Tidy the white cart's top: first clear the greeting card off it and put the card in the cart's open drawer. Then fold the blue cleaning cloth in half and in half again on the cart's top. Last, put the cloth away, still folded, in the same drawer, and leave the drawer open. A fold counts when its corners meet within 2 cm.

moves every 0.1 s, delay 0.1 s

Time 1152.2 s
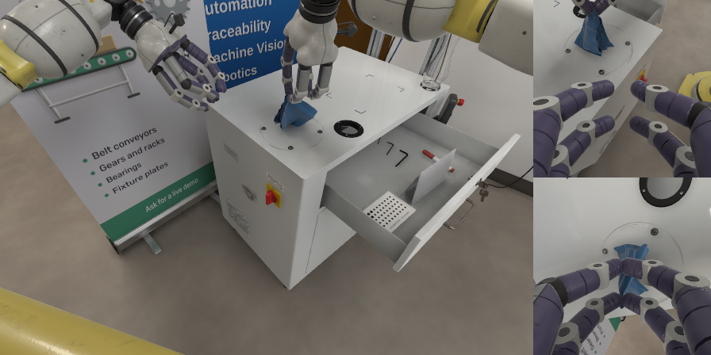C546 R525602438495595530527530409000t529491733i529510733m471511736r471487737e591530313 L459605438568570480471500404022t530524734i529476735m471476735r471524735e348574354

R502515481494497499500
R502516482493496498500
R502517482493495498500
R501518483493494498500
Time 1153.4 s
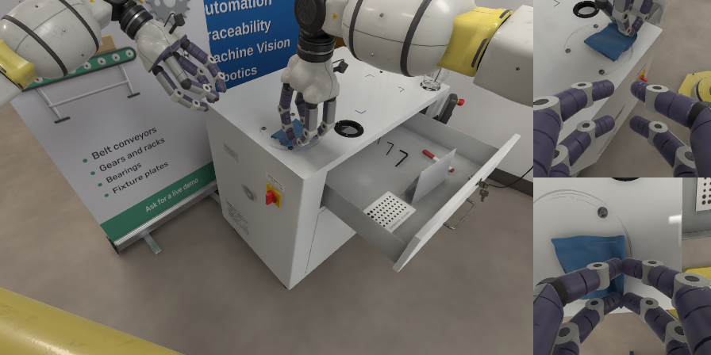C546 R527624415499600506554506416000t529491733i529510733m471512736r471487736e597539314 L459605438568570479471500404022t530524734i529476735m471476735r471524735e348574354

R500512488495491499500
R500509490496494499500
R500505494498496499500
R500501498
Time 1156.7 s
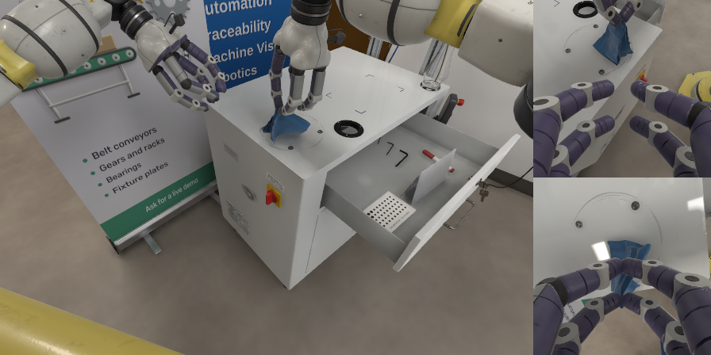C546 R517606427491598515539517409000t529491733i529510733m471511736r471487737e586533314 L459605438568570479471500404022t530524734i529476735m471476735r471524735e349574354

R503510498
R504512496500499500500
R508510493500498500500
R511507490500497500500
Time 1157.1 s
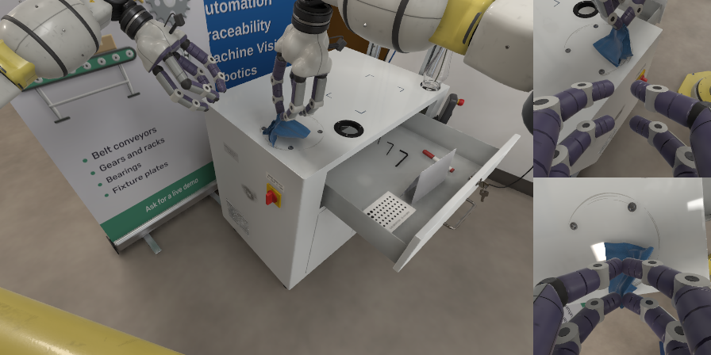C546 R519610425491598515540517410000t529491733i529510733m471511736r471487737e589535314 L459605438568570480471500404022t530524734i529476735m471476735r471524735e348574354

R513506487499496500500
R514506486499494500500
R513507486498493500500
R513508486497493499500
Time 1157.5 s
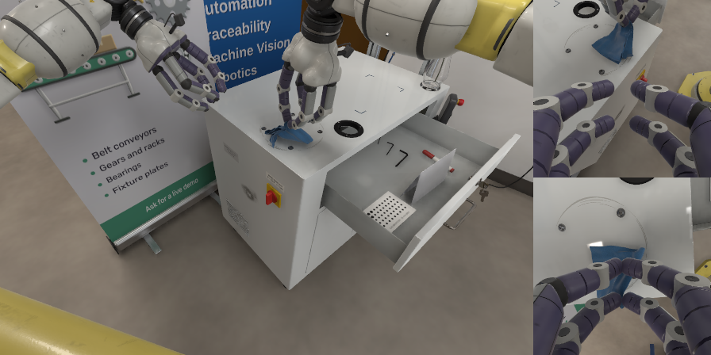C546 R524613420491598515546517413000t529491733i529510733m471512736r471487737e600534312 L459605438568570480471500404022t530524734i529476735m471476735r471524735e348574354

R510507488497495499500
R506505492498496499500
R504502496
hold
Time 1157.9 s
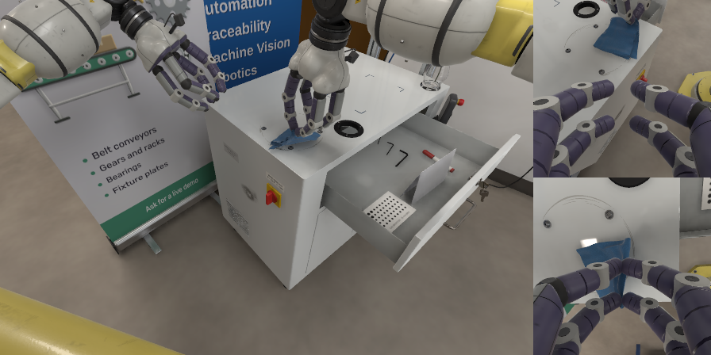C546 R528615415491599512553515416000t529491733i529510733m471512736r471487737e607535311 L459605438568570480471500404022t530524734i529476735m471476735r471524735e348574354

hold
hold
hold
R501499502500499500500
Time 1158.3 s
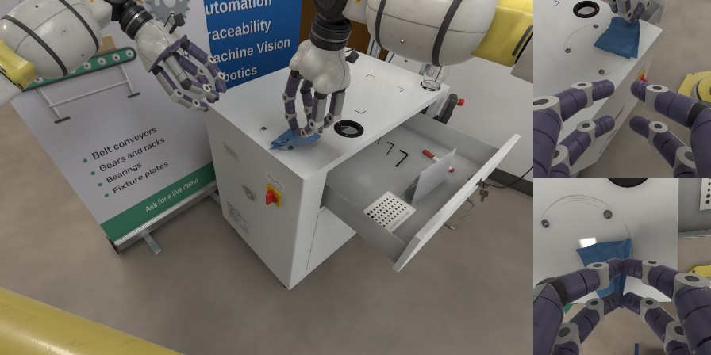C546 R528615415491599511553514416000t529491733i529510733m471512736r471487737e607535311 L459605438568570479471500404022t530524734i529476735m471476735r471524735e348574354

R502497505500498500500
R504494508501497499500
R506492511501497499500
R508490514502496499500
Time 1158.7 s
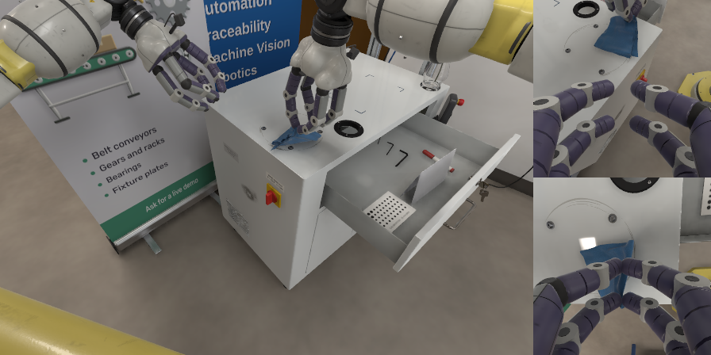C546 R529614417492599512556514418000t529491733i529510733m471512736r471487737e605535312 L459605438568571479471500404022t530524734i529476735m471476735r471524735e349574354

R508490515503495499500
R508490515503495499500
R508489515503495499500
R509490515503496499500
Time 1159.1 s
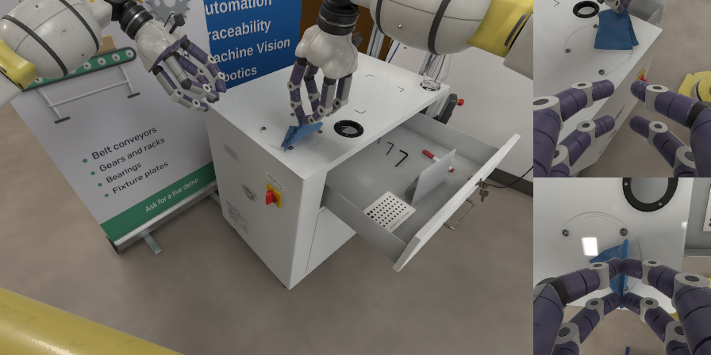C546 R533609424491599514562516423000t529491733i529510733m471512736r471487737e602535312 L459605438568571479471500404022t530524734i529476735m471476735r471524735e349574354

R510491514503496499500
R511492513503495499500
R511493513503496499500
R511494513503496498500
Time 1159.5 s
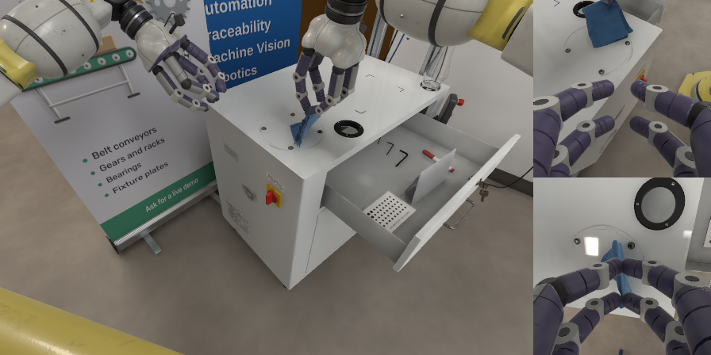C546 R538605430491598516567518428000t529491733i529510733m471511736r471487737e599534312 L459605438568571479471500404022t530524734i529476735m471476735r471524735e349574354

R511494512502496498500
R511494511502496499500
R511494511503496499500
R508496508502497499500
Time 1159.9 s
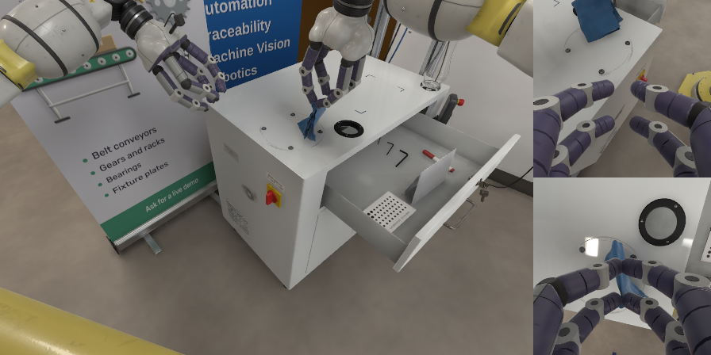C546 R543603435491598517572518433000t529491733i529510733m471511736r471487737e596534313 L459605438568571479471500404022t530524734i529476735m471476735r471524735e349574354

R504497505
R501499502501499499500
hold
R500500500
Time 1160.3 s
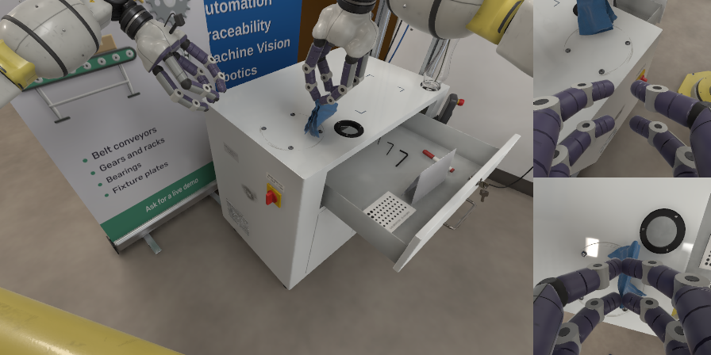C546 R544602437492598518574518436000t529491733i529510733m471511736r471487737e595534313 L459605438568570479471500404022t530524734i529476735m471476735r471524735e349574354

hold
hold
hold
hold
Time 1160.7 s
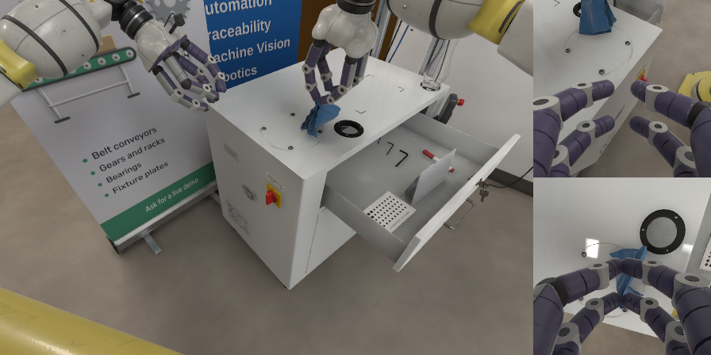C546 R544602437492598519574518435000t529491733i529510733m471511736r471487737e596534313 L459605438568570479471500404022t530524734i529476735m471476735r471524735e348574354

hold
hold
hold
hold
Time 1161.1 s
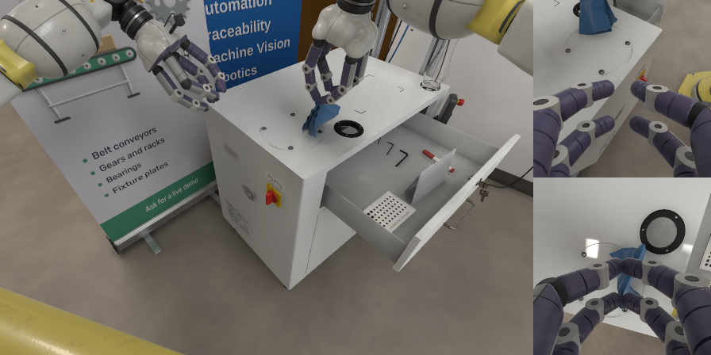C546 R544602437492598519574518435000t529491733i529510733m471511736r471487737e596534313 L459605438568570479471500404022t530524734i529476735m471476735r471524735e349574354

hold
hold
hold
hold
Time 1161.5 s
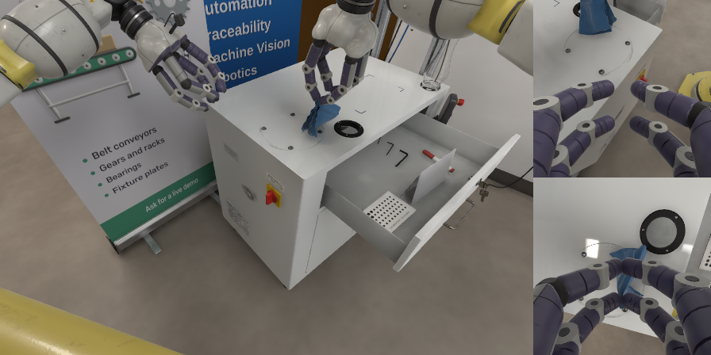C546 R544602437492598519574518435000t529491733i529510733m471511736r471487737e596534313 L459605438568570479471500404022t530524734i529476735m471476735r471524735e349574354

hold
R503502499500498500500
R506504498499495500500
R511506496498492500500
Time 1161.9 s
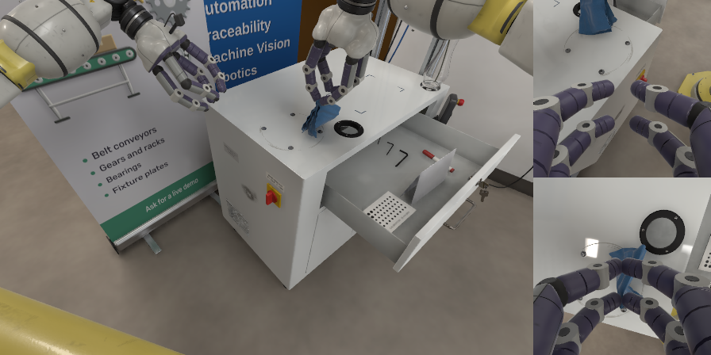C546 R545602437492598519576518437000t529491733i529510733m471511736r471487737e596534313 L459605438568570479471500404022t530524734i529476735m471476735r471524735e349574354

R512508495497490500500
R508508498497496500500
R501506500497503500500
R493504502498510500500
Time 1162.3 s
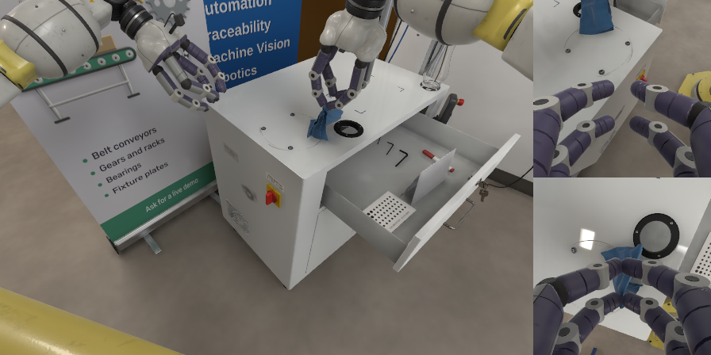C546 R549605435490598514580516443000t529491733i529510733m471511736r471487737e598537313 L459605438568571480471500404022t530524734i529476735m471476735r471524735e348574354

R490502505498516499500
R489502505498519499500
R488502505499518499500
R489502503500518499500
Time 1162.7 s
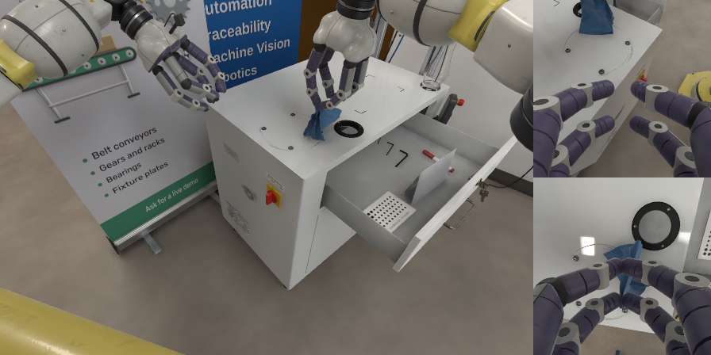C546 R545606437493599512565514425000t529491733i529510733m471511736r471487737e588538314 L459605438568571479471500404022t530524734i529476735m471476735r471524735e349573354

R488500502500518500500
R488499502501518501500
R488499501501518501500
R489500501500518501500
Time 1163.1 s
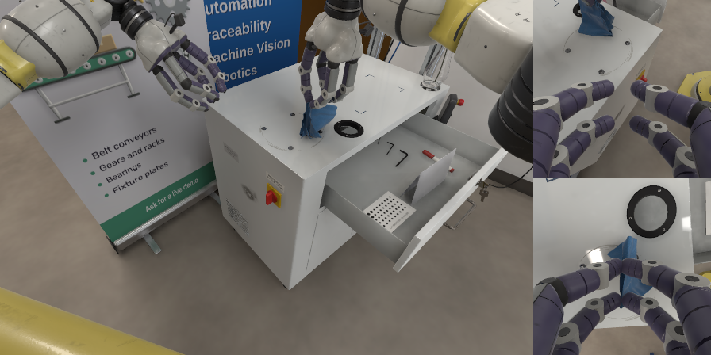C546 R540607438495599514542515410000t529491733i529510733m471511736r471487737e581538315 L459605438568571479471500404022t530524734i529476735m471476735r471524735e349574354

R487500501500517502500
R485501501501517502500
R486501501502517502500
R488501500501513501500
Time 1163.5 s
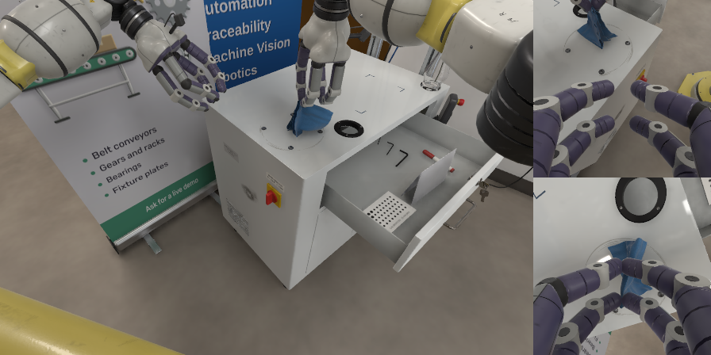C546 R534607438497599516516516403000t529491733i529510733m471511736r471487737e577538315 L459605438568570479471500404022t530524734i529476735m471476735r471524735e348574354

R491501500501509501500
R495501500500505501500
hold
hold
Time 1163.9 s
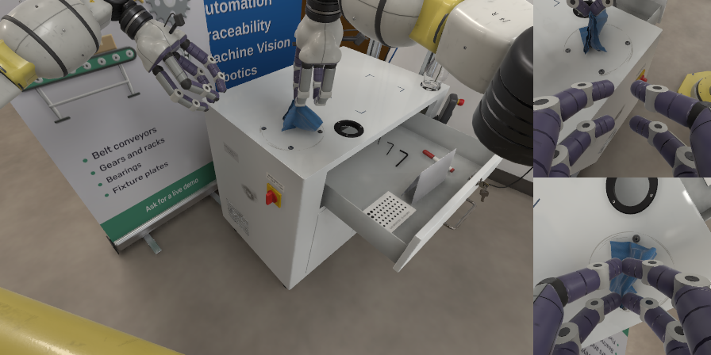C546 R531607438498599517503517401000t529491733i529510733m471511736r471487737e575537315 L459605438568570479471500404022t530524734i529476735m471476735r471524735e348574354

hold
hold
hold
hold
R500502499
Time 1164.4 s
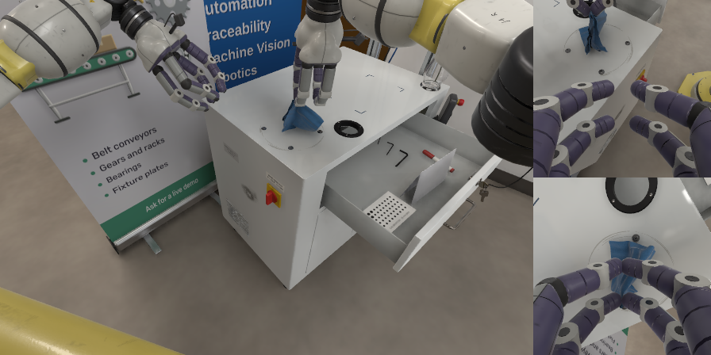C546 R531607438497599517504517402000t529491733i529510733m471511736r471487737e575538315 L459605438568570479471500404022t530524734i529476735m471476735r471524735e349574354

R501505497
R503507494
R504508491
R505507488500499501500e532492497
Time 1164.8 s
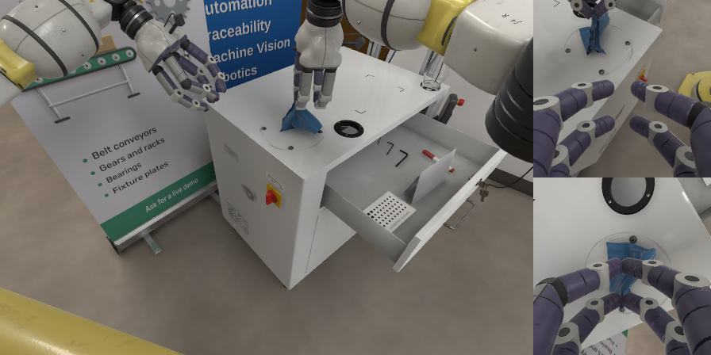C546 R532609437498598517503517402000t529491733i529510733m471511736r471487737e580537315 L459605438568570480471500404022t530524734i529476735m471476735r471524735e349574354

R506506485500498501500e533492497
R506505483499497501500
R506506482498496501500
R505506483497495501500
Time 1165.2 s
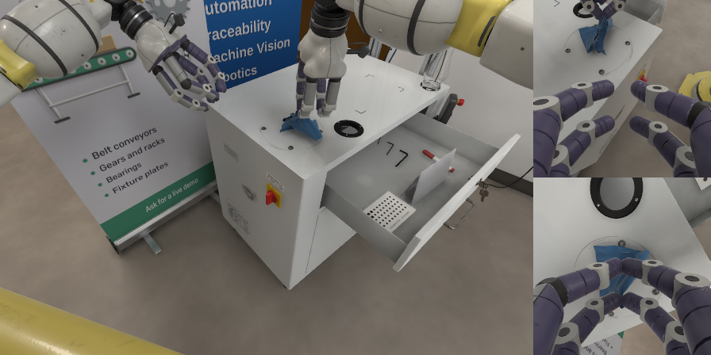C546 R534612430498598518507518402000t529491733i529510733m471511736r471487737e593534313 L459605438568570480471500404022t530524734i529476735m471476735r471524735e348574354

R504506484496495500500
R503506487496496500500
R501504491497497500500
R501501496
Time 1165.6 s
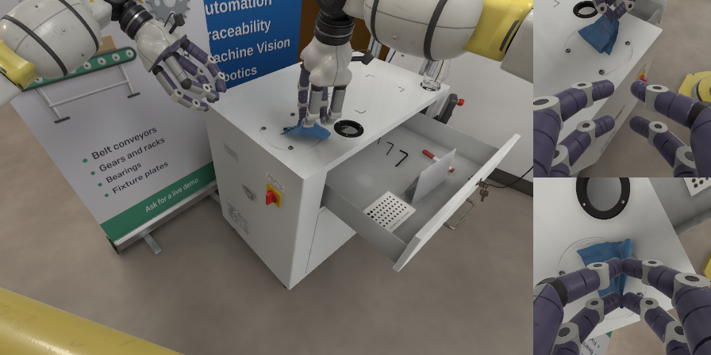C546 R535615424497599515513515402000t529491733i529510733m471511736r471487737e601534312 L459605438568570480471500404022t530524734i529476735m471476735r471524735e349574354

hold
R500500500
hold
hold
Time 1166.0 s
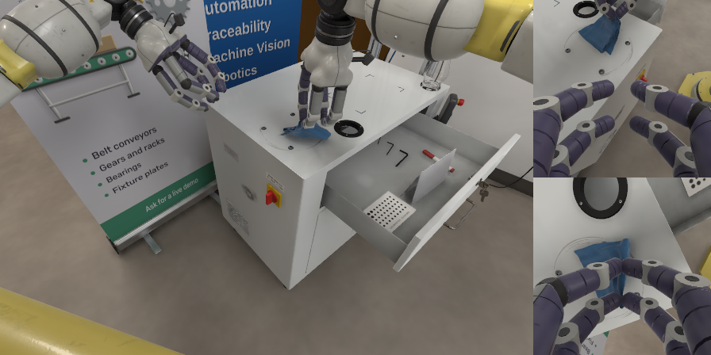C546 R535615423497599514514514402000t529491733i529510733m471511736r471487737e602534312 L459605438568570479471500404022t530524734i529476735m471476735r471524735e348574354

R500503497499498500500
R500507494498497499500
R501512490497495499500
R500514487497494498500
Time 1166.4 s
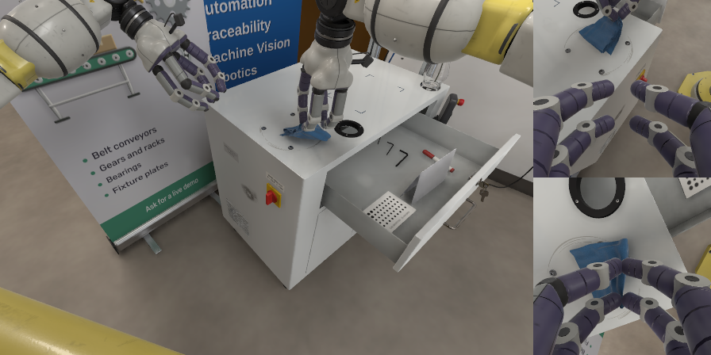C546 R535617421497599512517512402000t529491733i529510733m471511736r471487737e602535312 L459605438568570479471500404022t530524734i529476735m471476735r471524735e348574354

R500515485496492498500
R499515485496491499500
R500515485496491499500
R501514485496491498500
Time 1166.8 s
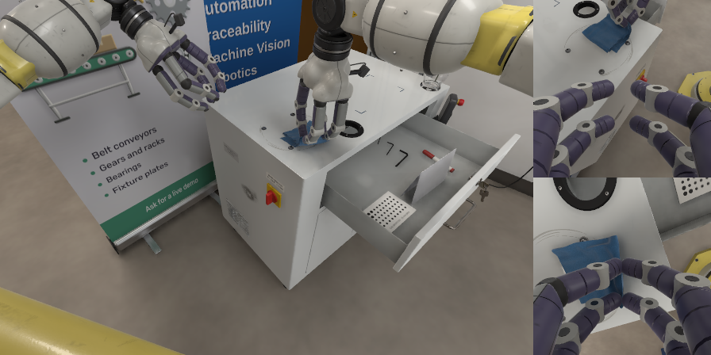C546 R536624414498600507529507405000t529491733i529510733m471511736r471487737e604537312 L459605438568570480471500404022t530524734i529476735m471476735r471524735e349574354

R501511486496491499500
R501510486496492499500
R501508489496494499500
R500505492497495500500
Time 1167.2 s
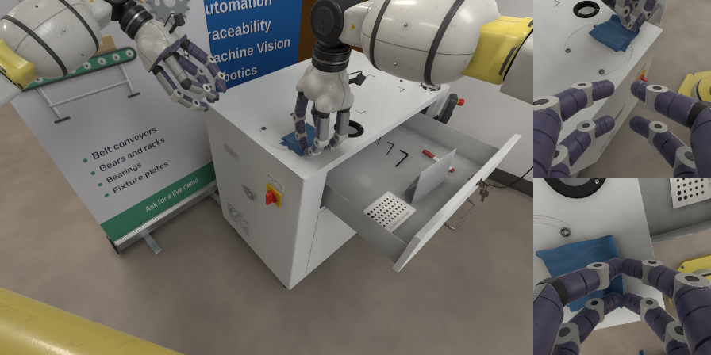C546 R536629408500600502541502409000t529491733i529510733m471511736r471487737e606540312 L459605438568570480471500404022t530524734i529476735m471476735r471524735e348574354

R500503496
R501501498
hold
R499500500
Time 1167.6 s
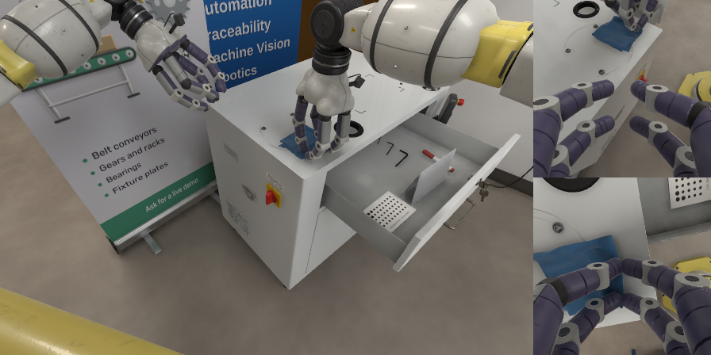C546 R536630407500600500544500410000t529491733i529510733m471511736r471487736e607541312 L459605438568570480471500404022t530524734i529476735m471476735r471524735e348574354

hold
hold
hold
R501499497502501500500
R502499494505502502500
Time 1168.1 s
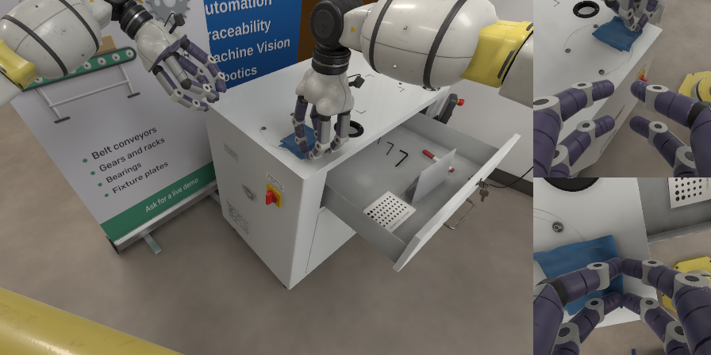C546 R536630407500600500544500410000t529491733i529510733m471511736r471487737e607541312 L459605438568570479471500404022t530524734i529476735m471476735r471524735e349574354

R504499489510503504500
R506499484513504506500
R506499481515505508500
R506499480516504509500
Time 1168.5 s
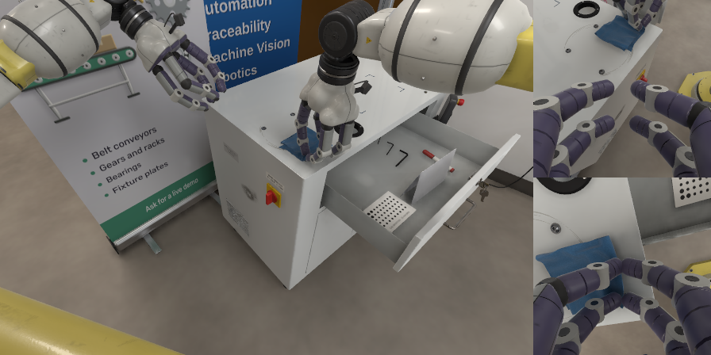C546 R537630403497599514540514409000t529491733i529510733m471511736r471487737e622537307 L459605438568570480471500404022t530524734i529476735m471476735r471524735e348574354

R506500480516503509500
R505501482516503509500
R504502483515502508500
R504503484515501508500
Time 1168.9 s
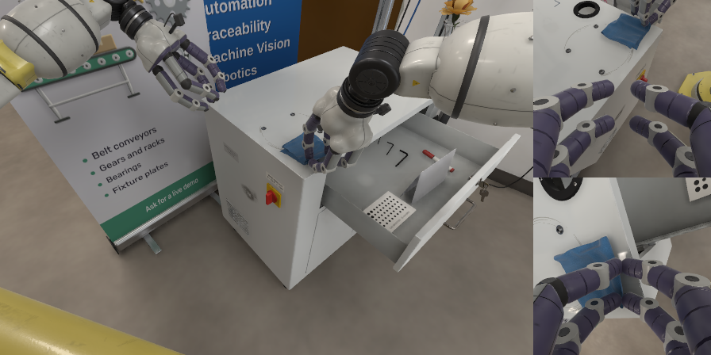C546 R539629396488591540531542415000t529491733i529510733m471511735r471487737e644534296 L459605438568570480471500404022t530524734i529476735m471476735r471524735e348574354

R503504485516501508500
R503505485517500507500
R502507486517500507500e530527482
R503509488517500507500
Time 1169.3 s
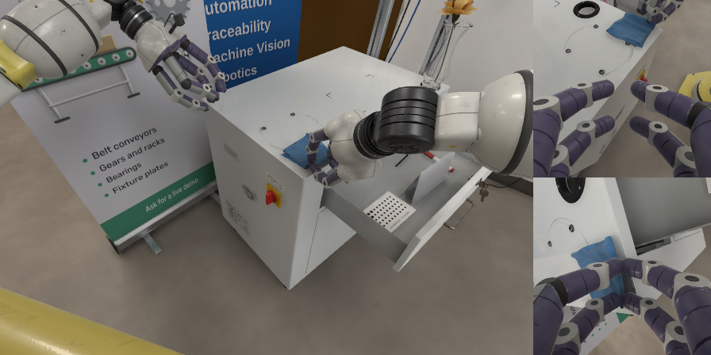C546 R539630391481576562524565428000t529491733i529510733m471511735r471487737e659540287 L459605438568570480471500404022t530524734i529476735m471476735r471524735e348574354

R502510489517499507500
R502509490516499506500
R502508493512500505500
R501506496508500503500
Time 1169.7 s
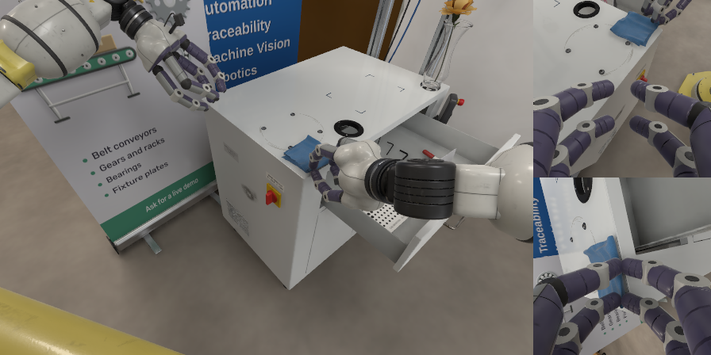C546 R540632386474557578518582446000t529491733i529510733m471510735r471486737e669558280 L459605438568570480471500404022t530524734i529476735m471476735r471524735e348574354

R501504499504500501500
hold
hold
hold
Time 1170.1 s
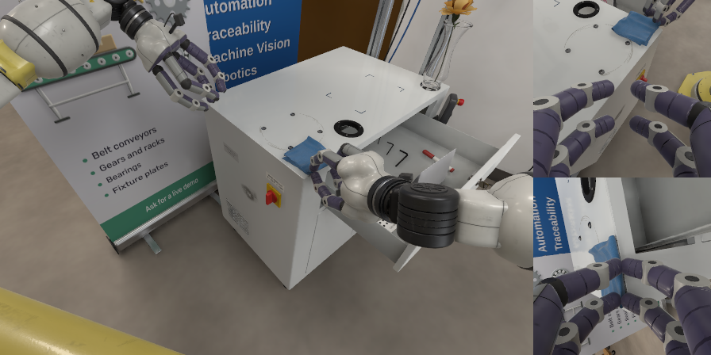C546 R540633385473550582516586452000t529491733i529510733m471510735r471486737e672565277 L459605438568570480471500404022t530524734i529476735m471476735r471524735e348574354

hold
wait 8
R500503500502499501500e505517494
R499504499504497501500e510540486
R495503498504496501500e507556484
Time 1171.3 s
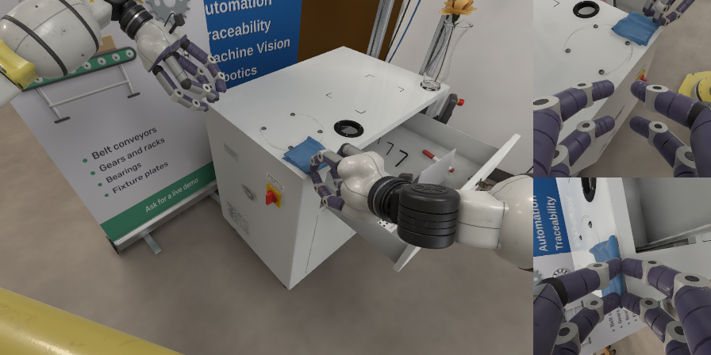C546 R540633385472549582515587453000t529491733i529510733m471510735r471486737e673568276 L459605438568570480471500404022t530524734i529476735m471476735r471524735e349574354

R490502498504496502500e503564483
R491502499504497502500e499567481
R498503500504499502500e496569478
R506505502504500501500e496568473
